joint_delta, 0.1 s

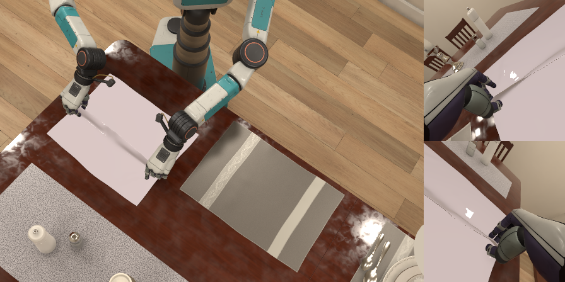R joints -24 59 20 126 26 -80 69, 381 -473 15, 0 0 -100, 69 -72 0, 10, tips 14 32 122, 21 58 122, 4 55 123, -13 53 120, -28 57 108. L joints 79 -12 -86 43 64 -47 13, 627 -238 18, 0 0 -100, -69 72 0, 17, tips 15 -38 122, 21 -89 123, 4 -52 123, -12 -52 120, -28 -55 107. Torso joints 321. Camera 1191 -333 1557, -38 18 -91, 17 98 12

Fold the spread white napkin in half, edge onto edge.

R500499497498496503501490t501506500i500500500m500495500r500495500l500497499 L500499500497501500498494t500496500i500500500m500505500r500503500l500501500
